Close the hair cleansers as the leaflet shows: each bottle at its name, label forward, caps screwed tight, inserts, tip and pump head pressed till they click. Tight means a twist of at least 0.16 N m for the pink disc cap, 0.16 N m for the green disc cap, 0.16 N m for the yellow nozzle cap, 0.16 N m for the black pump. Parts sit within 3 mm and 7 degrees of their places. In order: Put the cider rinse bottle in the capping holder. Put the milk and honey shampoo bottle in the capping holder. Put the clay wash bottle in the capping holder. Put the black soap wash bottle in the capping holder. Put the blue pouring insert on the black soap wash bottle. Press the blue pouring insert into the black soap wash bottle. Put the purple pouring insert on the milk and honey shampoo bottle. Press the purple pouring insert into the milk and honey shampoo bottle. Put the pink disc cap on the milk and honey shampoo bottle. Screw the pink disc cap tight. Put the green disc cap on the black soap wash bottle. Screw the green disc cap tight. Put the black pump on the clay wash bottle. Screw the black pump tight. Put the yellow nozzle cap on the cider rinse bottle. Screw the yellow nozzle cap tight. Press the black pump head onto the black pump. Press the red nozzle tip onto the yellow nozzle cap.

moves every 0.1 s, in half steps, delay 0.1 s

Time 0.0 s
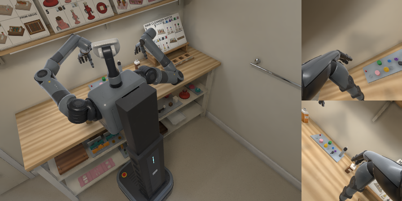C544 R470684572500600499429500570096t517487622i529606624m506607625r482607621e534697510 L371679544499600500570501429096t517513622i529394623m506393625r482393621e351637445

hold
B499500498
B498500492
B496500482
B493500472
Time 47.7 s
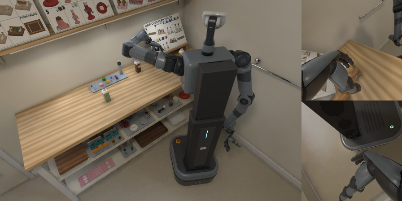C544 R656854455547546425445582516096t517487622i529606623m506607625r482607621e653725478 L500706602506599487404501471064t517493624i527413625m506413624r487460566e456644522

L414502433499526499500
L417502433497526500500
L417500433499526501500
L416500431499526501500
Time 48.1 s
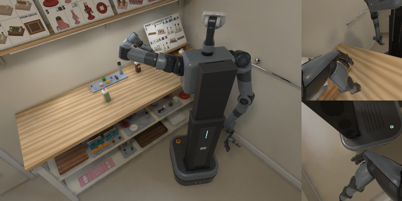C544 R656854455547546425446582516096t517487622i529606623m506607625r482607621e653725478 L482706588503599485401502490064t517493624i527413625m506413624r487460566e453643512

L413502431499526501500
L414504433497526500500
L413504434497526500500
L414502433499526501500
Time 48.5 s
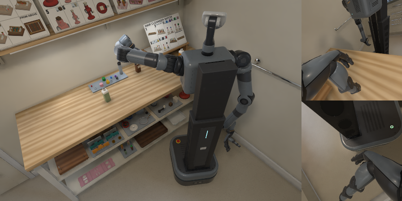C544 R656854455547546425446582516096t517487622i529606623m506607625r482607621e653725478 L463706573500599485400501509064t517493624i527413625m506413624r487460566e451641504

L416500434499526501500
L417500433499526501500
L416502434499524501500
L414502433499526501500
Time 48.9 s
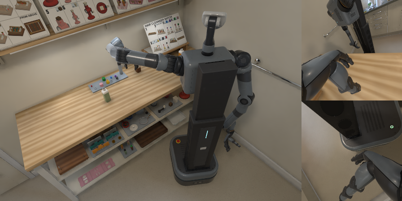C544 R656854455547546425446582516096t517487622i529606623m506607625r482607621e653725478 L445706559497599485404501527064t517493624i527413625m506413624r487460566e451640499

L414500433497526500500
L414500433497526500500
L414502433499526501500
L414504433499526501500
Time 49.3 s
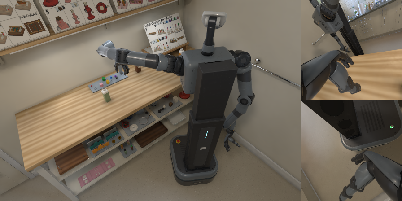C544 R656854455547546425446582516096t517487622i529606623m506607625r482607621e653725478 L427706545495599486411502545064t517493624i527413625m506413624r487460566e451639495

L414504433499526501500
L414508433499526501500
L417516433499526501500
L420528436499526501500
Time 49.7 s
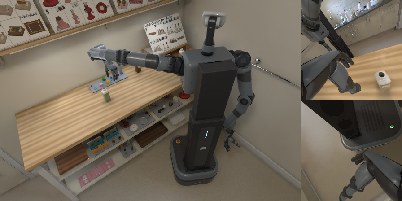C544 R656854455547546425446582516096t517487622i529606623m506607625r482607621e653725478 L408706531492599487420501561064t517493624i527413625m506413624r487460566e450640494

L428538444499524501500
L454544464e498514516
L480542486500506503500
L494528497500502503500
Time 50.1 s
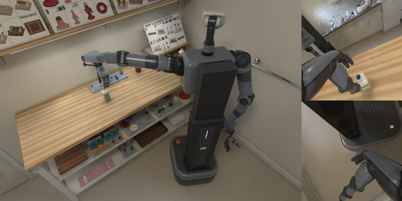C544 R656854455547546425446582516096t517487622i529606623m506607625r482607621e653724478 L394714520490599488430502572064t517493624i527413625m506413624r487460566e450643497

hold
hold
hold
L500522500
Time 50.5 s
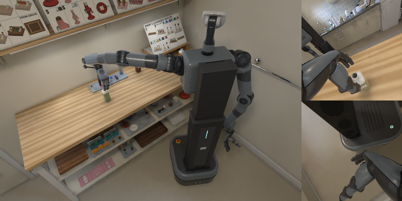C544 R656854455547546425446582516096t517487622i529606623m506607625r482607621e652724478 L393717519489599488431501572064t517493624i527413625m506413624r487460566e450644497

L500544500
L500554500
L500550500
L499542499
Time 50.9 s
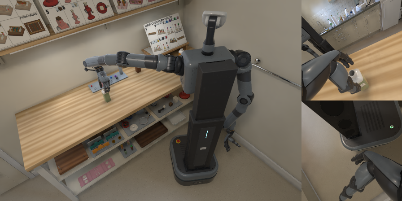C544 R656854455547546425446582516096t517487622i529606623m506607625r482607621e652724478 L393725519489599488431501572064t517493624i527413625m506413624r487460566e449647499

L500530500
L500516500
hold
hold
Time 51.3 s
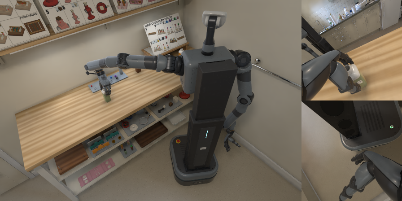C544 R656854455547546425446582516096t517487622i529606623m506607625r482607621e652724478 L393732519489599488431501572064t517493624i527413625m506413624r487460566e449651501

hold
Lt500495500i500505500m500505500
hold
Li500505500m500505500
Lt500496500i500505500m500505500
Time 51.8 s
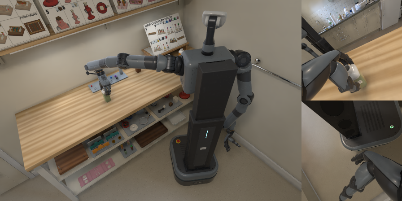C544 R656854455547546425446582516096t517487622i529606623m506607625r482607621e652724478 L393732519489599488431501572056t517490624i527418625m506417625r487460566e449651501

Lt500496500i500505500m500505500
Lt500496500i500505500m500505500
Lt500496500i500505500m500505500
Lt500496500i500505500m500505500
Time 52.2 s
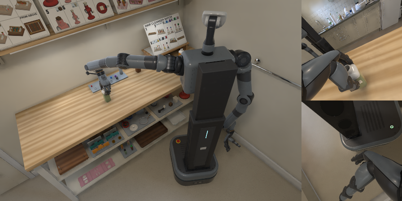C544 R656854455547546425446582516096t517487622i529606623m506607625r482607621e652724478 L393732519489599488431501572046t517485624i526423625m506423625r487460566e449651501

Lt500496500i500501500m500501500
Lt501491499i500504499m500503499
Lt501481497i499508499m500508498r500500497
Lt502474494i499513497m500513496
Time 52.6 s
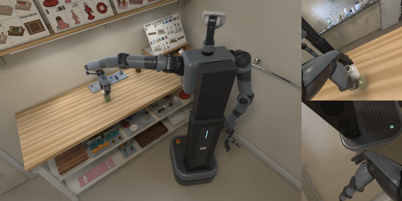C544 R656854455547546425446582516096t517487622i529606623m506607625r482607621e652724478 L393732519489599488431501572042t517483624i526425625m506424625r487460566e449651501

Lr500500497
Lt502474494i499515497m500515496r500500497
L501490501r500500497
L503472500m500514496r500500497
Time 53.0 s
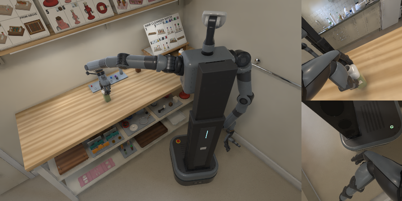C544 R656854455547546425446582516096t517487622i529606623m506607625r482607621e652724478 L393732519489599488431501572040t516482624i526426624m506425625r487460562e449651501

L517454492500506500500
L541444476500516500500t503473493r500499497
L544452473500518500500
L526474486500510500500
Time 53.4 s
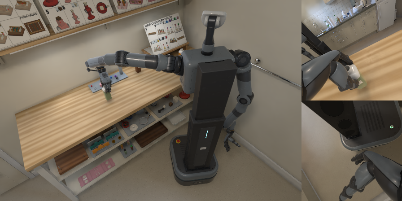C544 R656854455547546425446582516096t517487622i529606623m506607625r482607621e652724478 L398722516488599489437501577040t516482624i526426625m506426625r487459558e450642494

Lr500499499
hold
hold
hold
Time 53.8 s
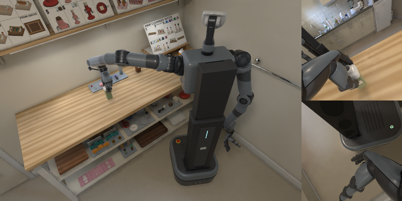C544 R656854455547546425446582516096t517487622i529606623m506607625r482607621e652724478 L400721516488599489439501579040t516482624i526426625m506426625r487458557e451639489

hold
L504496496
hold
hold
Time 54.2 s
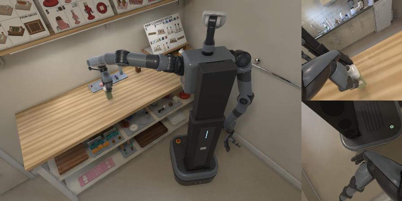C544 R656854455547546425446582516096t517487622i529606623m506607625r482607621e652724478 L400721515488599489439501579040t516482624i526426625m506426625r487458557e451638489

L537480480500514500500
L577464461500530500500e529446413
L597454453501538501500
L601456454500538500500
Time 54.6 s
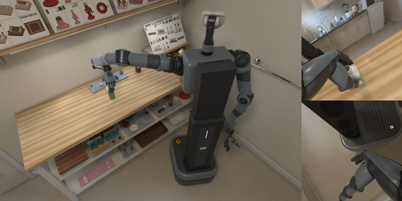C544 R655854455547546425446582516096t517487622i529606623m506607625r482607621e653724478 L407718512486599490447501585040t516482624i526426625m506426625r487458557e454632480

L598462468499536499500
L598470488499536499500e542474437
L597478511499536499500
L597482530499536499500
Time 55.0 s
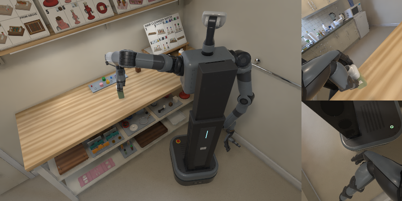C544 R656854455547546425446582516096t517487622i529606623m506607625r482607621e653724478 L431709505483598496476500597040t516482624i526426625m506426625r487458557e464624463

L597488547499536499500
L590494560500536497500
L587498566500538497500
L584502566499536499500e464526552
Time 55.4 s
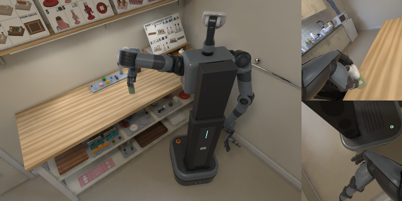C544 R656854455547546425446582516096t517487622i529606623m506607625r482607621e653724478 L451707516483598500504501600040t516482623i526426625m506426625r487458557e464623463

L584502566500536500500
L584500566501536499500
L586498564501538499500
L584498563500536500500
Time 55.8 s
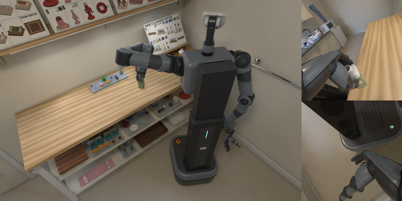C544 R656854455547546425446582516096t517487622i529606623m506607625r482607621e653725477 L469707531484599504531501595040t516482623i526426625m506426625r487458557e456629477

L586498564500536500500
L583498564499536499500e492538617
L586500564499536499500
L586500564501536499500t504474493r500499499e522524622
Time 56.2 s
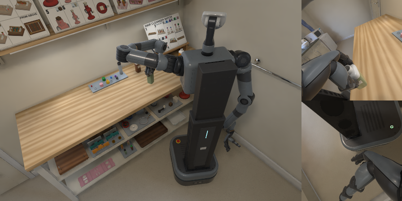C544 R656854455547546425446582516096t517487622i529606623m506607625r482607621e653725477 L486707543485599508553502585040t516482623i526426625m506426625r487458557e451638501

L587500563501538499500e534508618
L584498563501538499500e549496609
L584498563501536499500e560482601
L586498564501536499500e571468595
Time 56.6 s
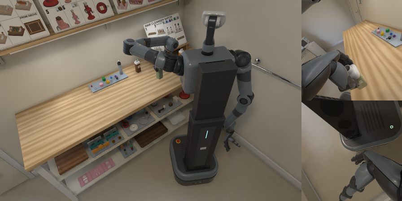C544 R656854455547546425446582516096t517487622i529606623m506607625r482607621e653724478 L507708559488599512576501565040t517482623i526426625m506426625r486457556e458641527

Re501500499 L586498564500538500500e580454584
L584498563500538500500e587448571
L583496564501536499500e591444556
L584494566501536499500e594446547
